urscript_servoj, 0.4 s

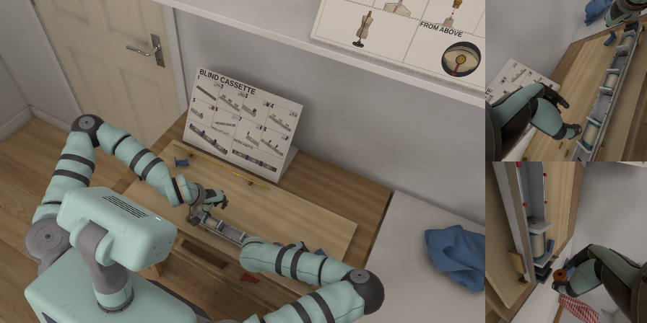R joints 90 61 -99 132 96 -150 136, 442 -287 92, 0 -78 -62, 100 0 0, 11, tips 14 23 104, 13 56 105, 5 38 53. L joints 103 52 -88 128 76 -78 107, 441 28 139, 1 0 -100, -91 42 -1, 22, tips 12 -15 104, 13 -64 105, 6 -36 62. Torso joints 204. Base. Camera -39 -340 1128, 54 31 -78, 50 -87 0
servoj([1.5638, 1.0620, -1.7314, 2.2993, 1.6795, -2.6128, 2.3762]) # right
rq_move(219) # right
set_thumb([0.014, 0.023, 0.104]) # right
set_index([0.013, 0.056, 0.105]) # right
set_middle([0.005, 0.038, 0.053]) # right
servoj([1.8055, 0.9136, -1.5426, 2.2329, 1.3285, -1.3612, 1.8648]) # left
rq_move(185) # left
set_thumb([0.012, -0.015, 0.104]) # left
set_index([0.013, -0.064, 0.105]) # left
set_middle([0.006, -0.036, 0.062]) # left
set_torso([0.204])
set_base([0.000, 0.000, 0.0000])

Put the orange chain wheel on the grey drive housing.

servoj([1.5589, 1.0434, -1.7593, 2.2816, 1.6225, -2.5506, 2.3584]) # right
rq_move(255) # right
set_thumb([0.014, 0.029, 0.103]) # right
set_index([0.014, 0.049, 0.104]) # right
servoj([1.8003, 0.9117, -1.5445, 2.2307, 1.3231, -1.3591, 1.8642]) # left
rq_move(184) # left
set_index([0.013, -0.063, 0.105]) # left
set_middle([0.006, -0.036, 0.061]) # left
set_torso([0.205])
set_base([0.000, 0.000, -0.0002])
